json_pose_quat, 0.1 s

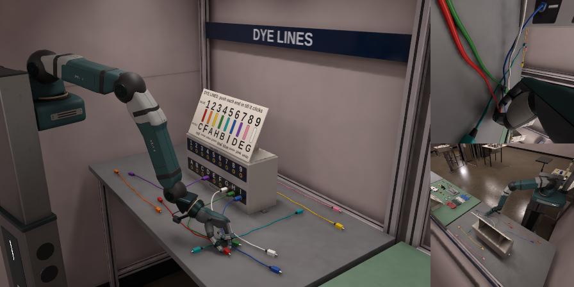R 239 -639 14, -36 -69 -62, 91 -42 -6, 0, tips 15 36 124, 17 59 125, 7 44 71. Base. Camera -563 -1334 737, 70 63 -34, 67 -74 -1
{"arm": {"position": [0.239, -0.639, 0.014], "rotation": [0.211, 0.752, 0.497, -0.378], "gripper": 0.000, "thumb": [0.015, 0.036, 0.124], "index": [0.017, 0.059, 0.125], "middle": [0.007, 0.044, 0.071]}, "base": [0.000, 0.000, 0.000]}

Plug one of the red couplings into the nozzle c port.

{"arm": {"position": [0.240, -0.636, 0.046], "rotation": [0.213, 0.751, 0.498, -0.377], "thumb": [0.019, 0.062, 0.112], "index": [0.021, 0.032, 0.112], "middle": [0.007, 0.044, 0.068]}}
